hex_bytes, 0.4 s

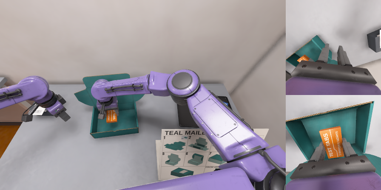R -173 624 342, 0 100 0, -99 0 -13, 54. L -377 543 284, 0 100 0, -79 0 61, 30. Base. Head -9 53. Camera 739, 0 80 60, 100 0 0

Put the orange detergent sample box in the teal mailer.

7F7806B18800800800875800800800800800800AED800800800800800
